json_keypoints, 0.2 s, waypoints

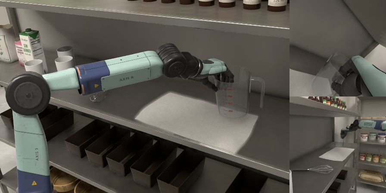R 608 265 150, 38 14 -92, 85 33 40, 0, tips 16 37 124, 21 51 126, 5 50 124, -12 54 121, -27 65 109. Camera 245 -662 640, 12 88 -46, 98 -17 -8
{"arm": {"points": [562.6, 248.1, 260.2, 599.5, 261.3, 146.4, 616.6, 267.8, 154.4], "thumb": [16.1, 36.6, 123.5], "index": [21.1, 50.7, 125.5], "middle": [4.9, 49.7, 123.9], "ring": [-12.0, 53.8, 121.0], "little": [-27.1, 65.0, 108.6]}}

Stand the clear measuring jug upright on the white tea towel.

{"arm": {"points": [567.5, 249.1, 246.2, 599.1, 260.8, 130.6, 616.5, 267.5, 137.8], "thumb": [18.2, 66.7, 109.4], "index": [18.4, 29.8, 115.4], "middle": [5.0, 44.1, 120.8], "ring": [-11.5, 51.4, 119.6], "little": [-27.3, 64.2, 108.5]}}
